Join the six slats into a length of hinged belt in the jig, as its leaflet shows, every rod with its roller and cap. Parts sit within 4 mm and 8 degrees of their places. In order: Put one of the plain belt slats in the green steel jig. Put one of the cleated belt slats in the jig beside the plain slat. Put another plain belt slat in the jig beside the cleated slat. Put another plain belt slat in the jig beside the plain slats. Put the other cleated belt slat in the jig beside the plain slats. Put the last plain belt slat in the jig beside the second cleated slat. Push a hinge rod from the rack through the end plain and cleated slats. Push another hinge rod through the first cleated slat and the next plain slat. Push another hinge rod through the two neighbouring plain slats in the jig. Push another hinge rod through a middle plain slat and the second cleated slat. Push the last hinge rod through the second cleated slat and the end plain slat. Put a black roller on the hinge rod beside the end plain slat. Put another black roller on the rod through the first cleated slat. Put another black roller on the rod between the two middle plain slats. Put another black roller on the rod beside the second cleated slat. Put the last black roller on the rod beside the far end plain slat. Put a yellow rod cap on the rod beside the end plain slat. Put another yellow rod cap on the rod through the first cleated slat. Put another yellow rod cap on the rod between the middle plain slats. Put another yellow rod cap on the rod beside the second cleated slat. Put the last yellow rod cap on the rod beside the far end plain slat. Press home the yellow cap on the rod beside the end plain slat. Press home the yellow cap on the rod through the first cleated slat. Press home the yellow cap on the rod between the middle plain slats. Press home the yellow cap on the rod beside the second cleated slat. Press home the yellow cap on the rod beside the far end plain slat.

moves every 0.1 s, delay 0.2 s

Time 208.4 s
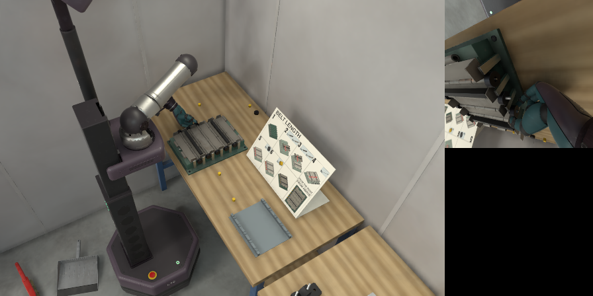C549 R467858605591502459499600501012t515527624i516565626m506543568r490541560l478540555e462759596

hold
hold
R500499499500501500500t501503499i500497499
R500499499500502500500t500499500i500499500
Rt500498500i500502500
Rt500496500i500504500
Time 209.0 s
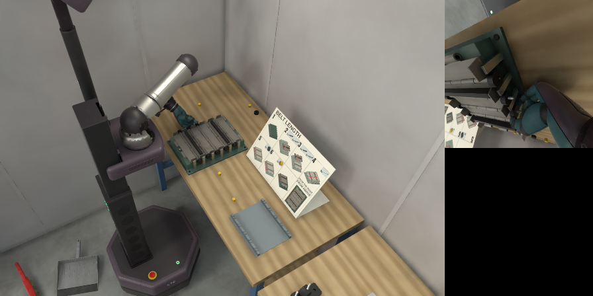C549 R468858604591502459499600501012t516527624i515565626m506543568r490541560l478540555e463758595

Rt500491500i500510499m500500502r500500502l500500501
Rt500495500i500509499r500499503l500499502
Ri500505500m500499503r500499505l501499503
Rm500500504r500499503l501499503
R497500502i500499500r500500502
